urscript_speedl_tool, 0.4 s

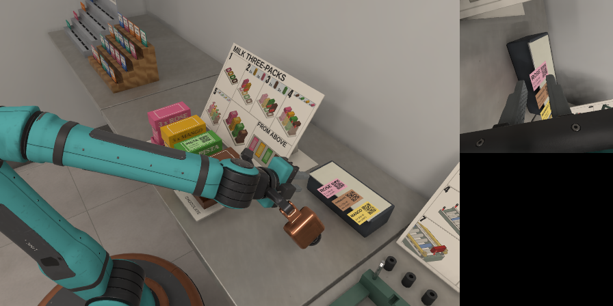R 173 573 571, 72 48 50, 40 -88 27, 28. Base. Camera 694, 0 64 77, 100 0 0

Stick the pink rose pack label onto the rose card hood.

speedl(in_tool([-0.049, -0.032, 0.087, -0.23, 0.01, 0.00]), a=5)
rq_move(191)
set_base([0.000, 0.000, 0.000])
